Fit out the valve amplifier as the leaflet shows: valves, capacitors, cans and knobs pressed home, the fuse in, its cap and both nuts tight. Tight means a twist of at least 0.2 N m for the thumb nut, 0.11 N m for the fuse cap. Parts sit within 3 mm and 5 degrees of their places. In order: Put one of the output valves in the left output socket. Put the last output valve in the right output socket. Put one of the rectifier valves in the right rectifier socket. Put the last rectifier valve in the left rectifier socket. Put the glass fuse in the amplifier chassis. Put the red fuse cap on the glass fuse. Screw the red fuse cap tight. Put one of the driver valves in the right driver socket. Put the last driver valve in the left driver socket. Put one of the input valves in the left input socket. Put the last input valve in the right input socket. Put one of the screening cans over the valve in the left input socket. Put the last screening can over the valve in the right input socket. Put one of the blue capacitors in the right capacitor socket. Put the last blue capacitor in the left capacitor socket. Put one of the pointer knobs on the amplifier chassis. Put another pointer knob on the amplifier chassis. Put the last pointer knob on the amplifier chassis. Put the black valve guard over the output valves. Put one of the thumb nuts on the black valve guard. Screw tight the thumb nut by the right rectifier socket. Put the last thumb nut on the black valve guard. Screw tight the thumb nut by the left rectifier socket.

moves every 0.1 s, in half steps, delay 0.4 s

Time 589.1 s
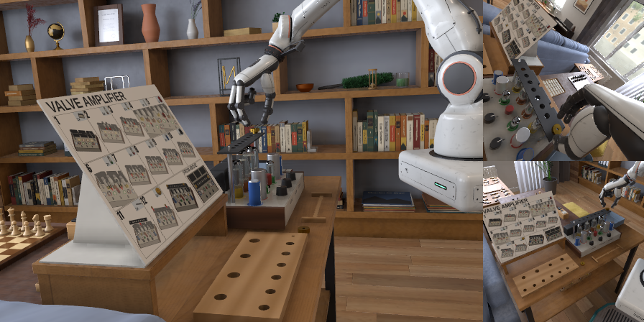C511 R507535605498600495403497476036t521537676i534595678m509595678r486557594l470555584e603430549

R508498470500532500500
R510500471501532499500
R508500470501532499500
R508498470501532499500
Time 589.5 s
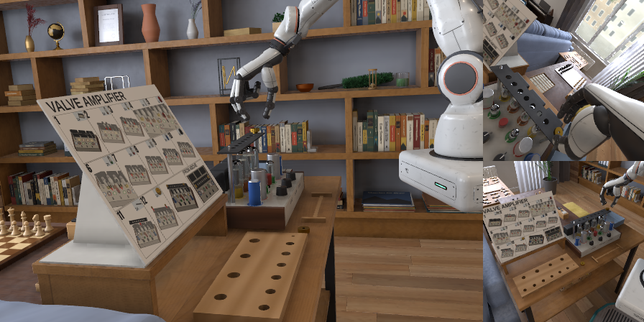C511 R508531602497600496400497499037t521537676i534595678m509595678r486557594l470555584e609425540

R510500471501532499500
R509500473500530500500
R506498473500528500500
R507498474501526499500
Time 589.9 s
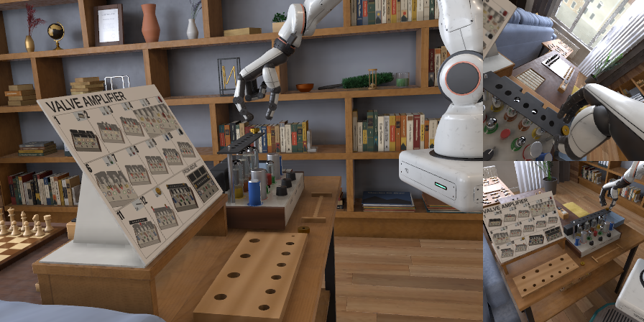C511 R509531596496600497403497524037t521537676i534596678m509595678r486557594l470555584e615423532

R507500474501526499500
R507500474500528500500
R507500474500530500500
R507500474501532499500
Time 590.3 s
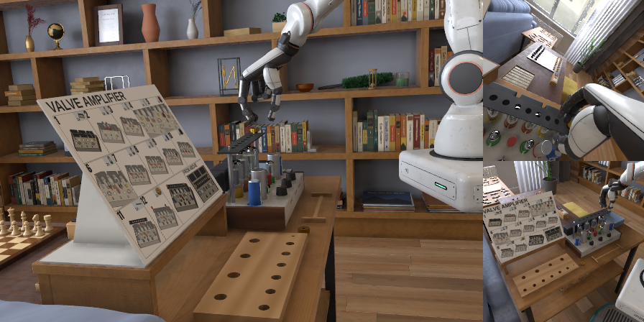C511 R510531590495600498412497547037t521537676i534596678m509595678r486557594l470555584e620421526

R507500474500532497500
R509500473499532499500
R510498471499534499500
R508498470501534499500
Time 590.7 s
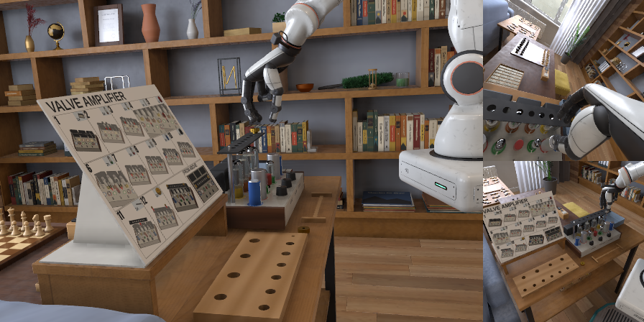C511 R512531585494600499426496567037t521537676i534596678m509595678r486557594l470555584e624421522

R507500471501534499500
R507502471500534497500
R507500471499534499500
R507500471499534499500
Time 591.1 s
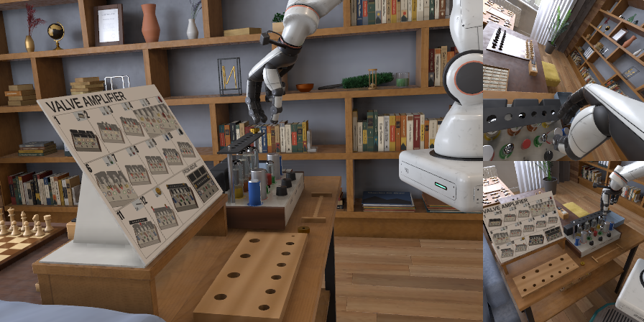C511 R513531579495600500445497583037t521537676i534596678m509595678r486557594l470555584e625421521

R510502471497534497500
R508504470497532497500
R507502471499532499500
R510502471498534496500m500501500
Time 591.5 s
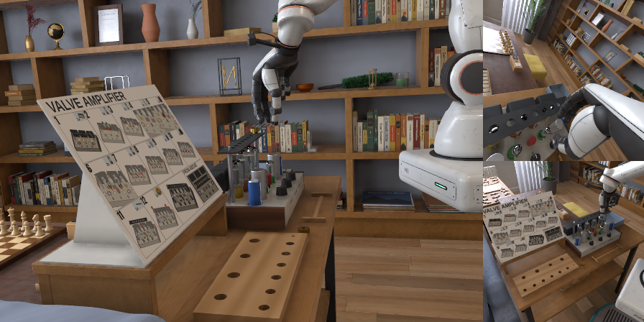C511 R515531574494600503468496595037t521537676i534596678m509595678r486557594l470555584e624421521

R508502470497534497500
R508502470497534497500
R507500471497534497500
R508502470497534497500
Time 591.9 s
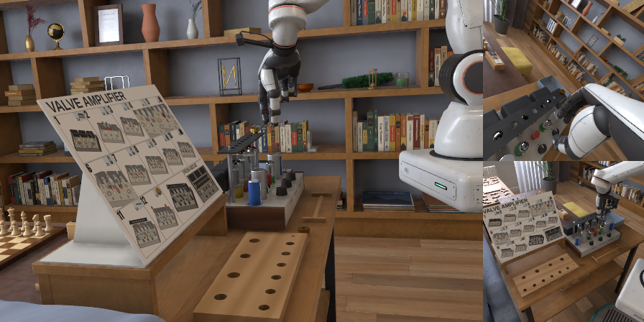C511 R517531569495600504490496599037t521537676i534596678m509595678r486557594l470555584e619421521

R510504471499534499500
R510504468499534499500
R510502468497534497500
R510504468497534497500
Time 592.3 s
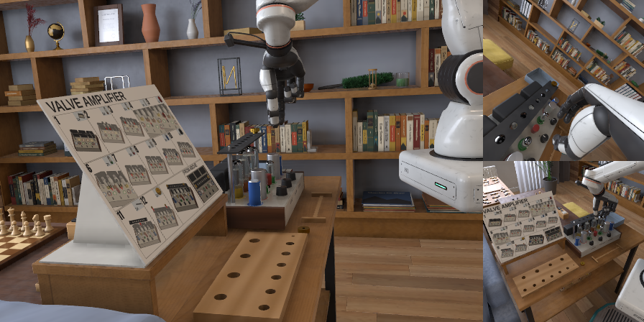C511 R519531563496600505519496598037t521537676i534596678m509596678r486557594l470555584e613422520

R510506468496534499500
R510506468496534499500
R510506468497532497500
R510508466499532499500
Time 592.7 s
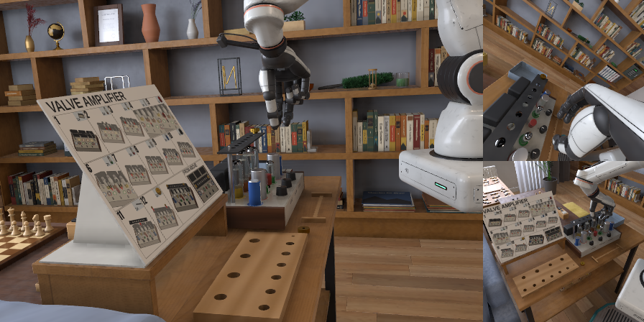C511 R521531556497600506543496590037t521537676i534596678m509596678r486557594l470555584e607424520

R510510466499534499500
R510512466497534500500
R510514466497532500500
R510516463497532500500
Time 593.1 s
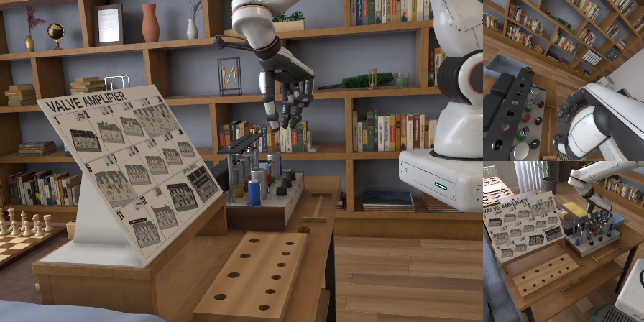C511 R524533550499600506565496576037t521537676i534596678m509596678r486557594l470555584e601425519

R509518460497534500500
R509524457497534500500
R511530453499532499500
R512536448497532500500
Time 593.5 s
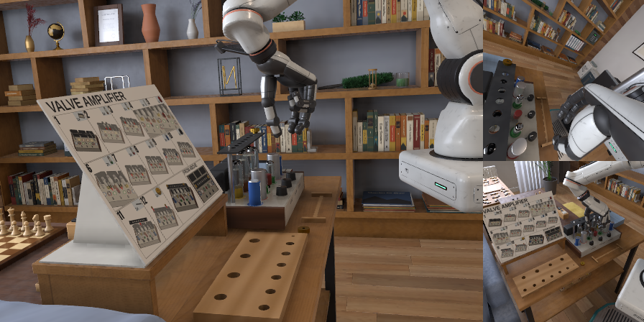C511 R526535542500600506582496557037t521537676i534596678m509596678r486557594l470555584e595427518

R510544444497532500500
R510552444497532500500
R510562441497532500500
R510572450496528502500
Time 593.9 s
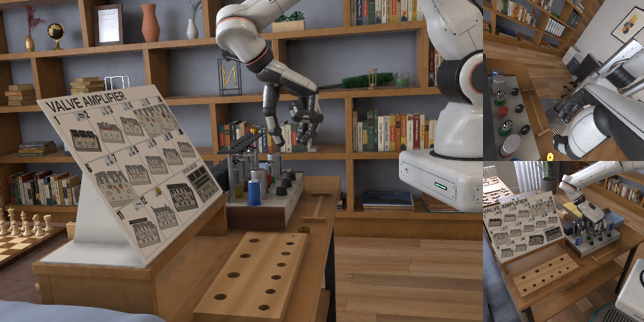C511 R528540533502600506593497536037t521537676i534596678m509596678r486557594l470555584e590430517

R508586464496520502500
R505588480496510502500
R504580493496504502500
R503564500
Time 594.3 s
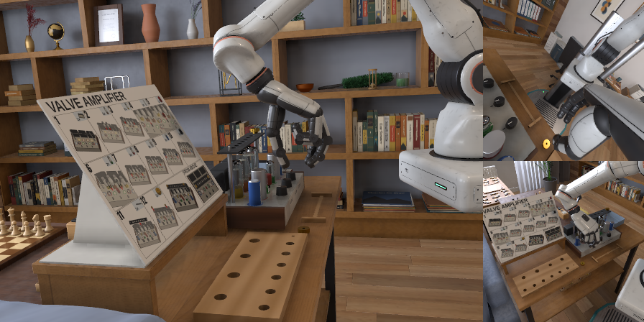C511 R531552519504600506600496509037t521537676i534596678m509596678r486557594l470555585e583434515

R501546501
R501528501
R503512503
hold
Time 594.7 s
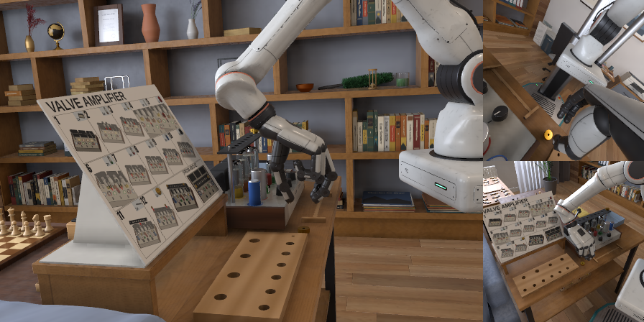C511 R532572513505600505600495498037t521537676i534596678m509596678r486557594l470555585e574440514

R501498501
hold
hold
hold
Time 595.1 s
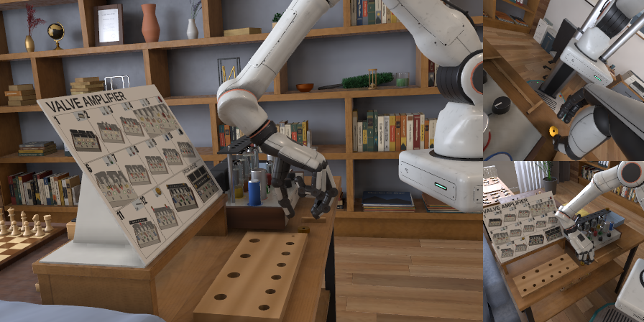C511 R532579513504600504600496499037t521537676i534596678m509596678r486557594l470555585e570443514

R500498503
hold
hold
R501500501
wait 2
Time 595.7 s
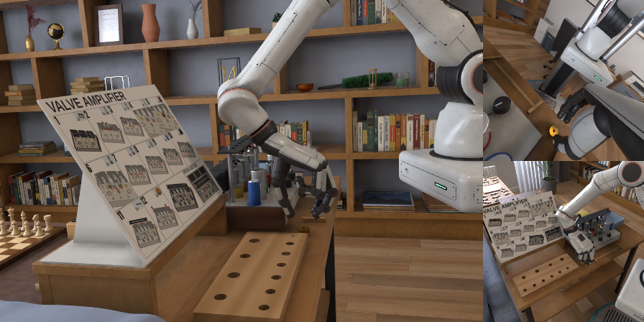C511 R532579513504600503600496499037t521537676i534596678m509596678r486557594l470555585e571443514

R503504500
R503512500m500499500
R504522498
R504528498
R503530500
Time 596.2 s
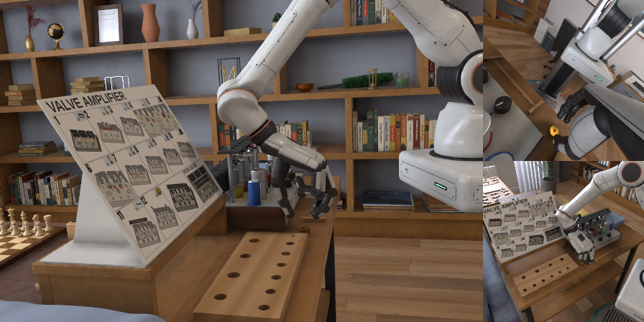C511 R532579513504600503600496499037t521537676i534596678m509596678r486557594l470555585e570443514

R501528501
R501520501
R503514503
hold
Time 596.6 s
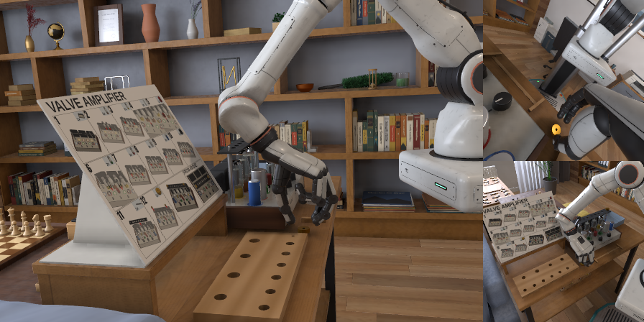C511 R533584513504600504600496499037t521537676i534596678m509595678r486557594l470555585e568445513

R503500500t501501501
hold
hold
Rt500503500i500497500m500497500
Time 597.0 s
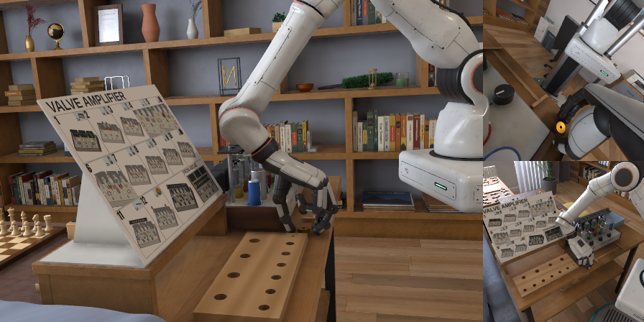C511 R533589513504600504600496499037t520537676i534596678m509595678r486557594l470555585e565448513

R501502501500500500500t500506500i500495500m500494500
Ri500494500
Rt500506500i500494500m500494500
Rt500507500i500494500m500494500
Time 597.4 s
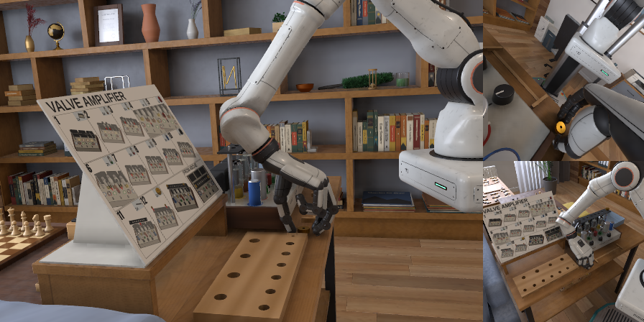C511 R533589513503600504600497499036t521538677i534595678m509595678r486557594l470555585e566448513

Rt500508499i500494500m500494500
Rt500509499i500494500m500494500
Rt501508498i500497499m500497499
Rt502519494i499493497m499493496r500500497l501501498
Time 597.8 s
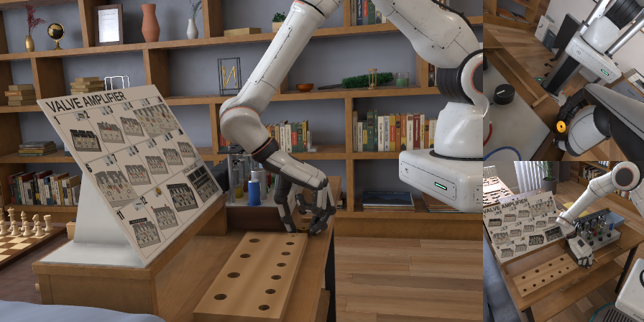C511 R532589513503600504600497499026t521541677i534589678m509588678r486557594l470555585e566447513

Rt503530490i498489496m499488494r500500496l501501496
Rt503533488i497486495m499486493r500500496
Ri497485494r500500496l501501496
Ri497484494m499486493r500500496l501501497
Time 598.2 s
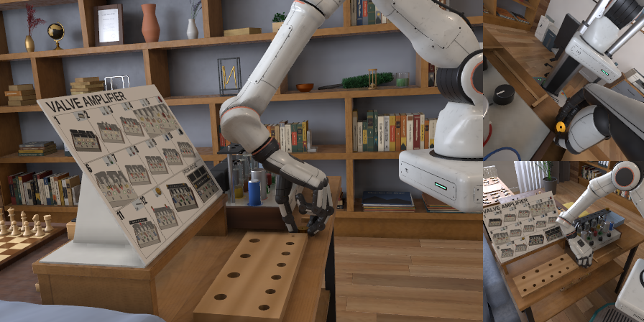C511 R532589513503600504600498499020t521543678i534584679m509584679r486557594l470555585e566447513

Rr500501496l501501497
Rr500501496l500501497
R504500501
R504496501m500487494r499501496l500501497
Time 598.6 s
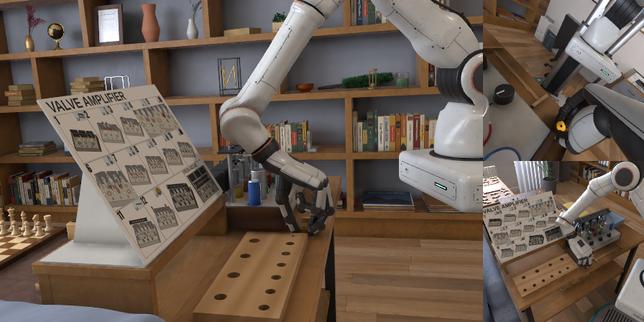C511 R532589513503600504600497499016t521547677i534584678m508583678r486557589l470556580e566448513

R503492500
R500488500r499501497l500501497
R500482500t502528491i496485495m500488495r500502498
R501468501500496500500t501521493i497488496m500491496r500502498l500501498
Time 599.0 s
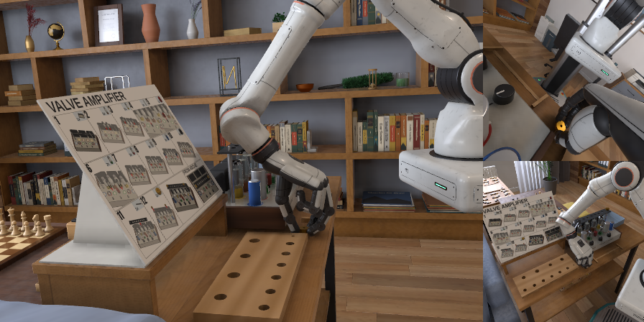C511 R532589513503600504600497499015t521547676i535584678m508582677r486558584l470558576e566448513

R504454501500488500500
R503430500500482500500t501523493m500490496r499501499
R503412500501476499500t502526492i497485495m500488495
R499408501501470499500t502529490i496484494m500487494
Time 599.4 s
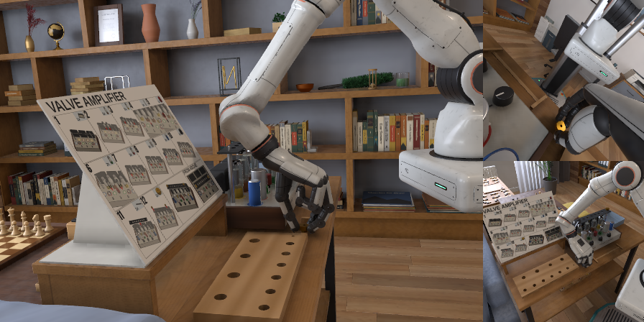C511 R532587513503600504600497499015t521547676i535584678m508583677r486559581l469559573e567446513

R497420503501468499500t502530489i496483494m500486494
R497438503501464499500
R499454504501462499500
R496464504503462500500
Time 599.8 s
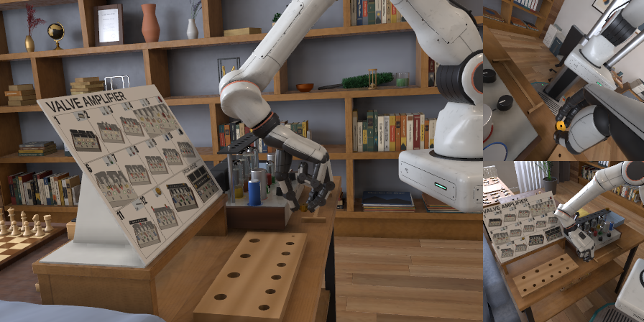C511 R532572513502600503599497512016t521547677i535585678m509583678r485561579l469560572e575439512

R496468504503464500500
R497472506501464499500
R497474506501464499500
R496476504501462501500
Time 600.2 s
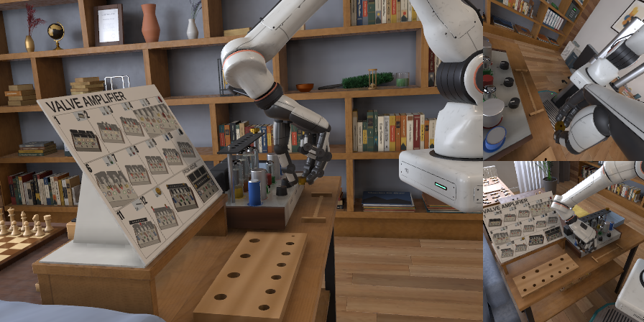C511 R531559514502600503594497535016t521547677i534585678m509583678r485561579l469560572e584433511

R495478506501462501500
R496478507503462500500
R497480506503464500500
R496480504500464500500
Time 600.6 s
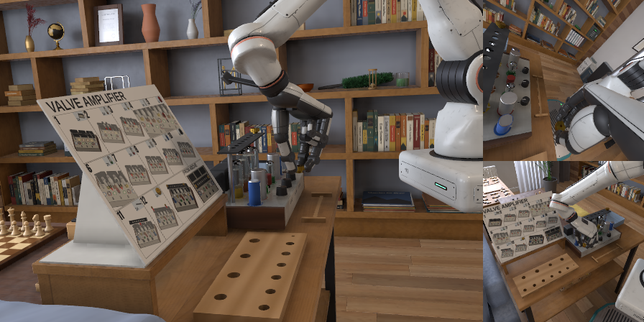C511 R529551515501600504578497563016t521547677i534585678m509583678r485561579l469560572e590430509

R496480507500464500500
R496482507500464500500
R496482504501464501500
R496482504501464501500
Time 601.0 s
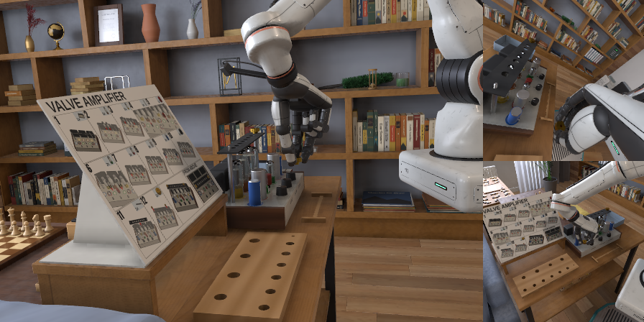C511 R527547517499600505556497583016t521547677i534585678m509583678r485561579l469560572e597427509

R496482507500464500500
R495484509500464500500
R495484506500464503500
R495484506500462503500
